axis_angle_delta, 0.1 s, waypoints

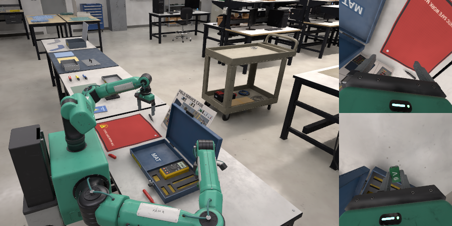R 560 -193 91, 1 0 -100, -70 -71 0, 25. L 518 439 191, 0 0 -100, -42 91 0, 110. Base. Camera 25 -948 942, 38 80 -46, 91 -42 2

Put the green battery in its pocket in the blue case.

right position: -6.8 6.7 -0.1; rotation: 0.01 0.02 -1.00 18.2; gripper: 2.2
left position: 0.1 0.0 0.0; rotation: 0.93 -0.35 -0.13 0.2
base: 0.0 0.0 0.0
